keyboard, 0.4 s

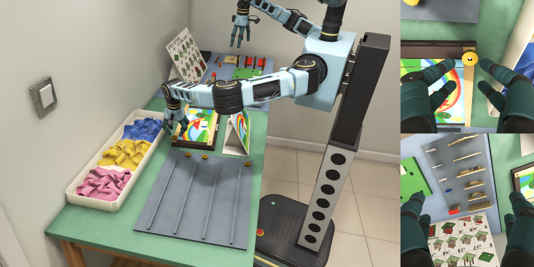R 217 477 1572, 0 100 0, -48 0 -88, 112, tips 19 -66 131, 19 66 131, -19 66 131, -19 -66 131. L -88 728 1108, 2 98 17, -99 0 15, 32, tips 19 24 131, 19 -24 131, -19 -24 131, -19 24 131. Base. Camera 798, 1 56 83, 100 -2 0

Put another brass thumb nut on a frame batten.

L> d59 s45 k4 e1 j1
